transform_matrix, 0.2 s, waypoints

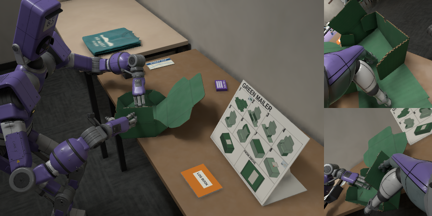R 458 -37 909, -23 91 -34, 97 24 0, 96, tips 15 -12 123, 21 106 124, 5 107 126, -13 107 122. L 482 223 798, 4 3 -100, -16 99 2, 96, tips 15 12 123, 21 -106 124, 4 -106 125, -13 -107 121. Base. Camera 863 -1252 1818, -14 81 -57, 99 13 -7
right matrix: -0.083 0.970 -0.228 0.458 0.326 0.242 0.914 -0.037 0.942 0.002 -0.337 0.909; gripper: 0.096; thumb: 0.015 -0.012 0.123; index: 0.021 0.106 0.124; middle: 0.005 0.107 0.126; ring: -0.013 0.107 0.122
left matrix: -0.986 -0.165 0.040 0.482 -0.163 0.986 0.030 0.223 -0.044 0.023 -0.999 0.798; gripper: 0.096; thumb: 0.015 0.012 0.123; index: 0.021 -0.106 0.124; middle: 0.004 -0.106 0.125; ring: -0.013 -0.107 0.121
base: 0.000 0.000 0.000

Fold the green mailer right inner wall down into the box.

right matrix: -0.090 0.965 -0.247 0.459 0.325 0.263 0.908 -0.028 0.942 0.002 -0.337 0.908; thumb: 0.015 -0.013 0.123; middle: 0.004 0.106 0.125
left matrix: -0.983 -0.182 0.028 0.477 -0.180 0.982 0.054 0.234 -0.037 0.048 -0.998 0.793; thumb: 0.015 0.012 0.122; index: 0.022 -0.105 0.124; middle: 0.004 -0.102 0.126; ring: -0.013 -0.107 0.122
base: 0.000 0.000 -0.018
